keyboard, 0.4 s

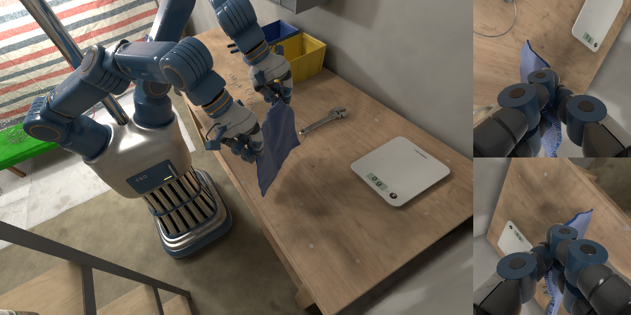R -19 396 317, 46 85 -24, -77 52 36, 0, tips 0 -6 117, 20 3 117, -17 8 120. L 66 397 480, 45 86 -26, 76 -52 -40, 0, tips 0 5 116, 19 -2 117, -19 -8 119. Camera 642, -12 80 59, 99 14 0

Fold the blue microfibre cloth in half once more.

R> f1 s1 i1 e2 L> d3 s2 l1
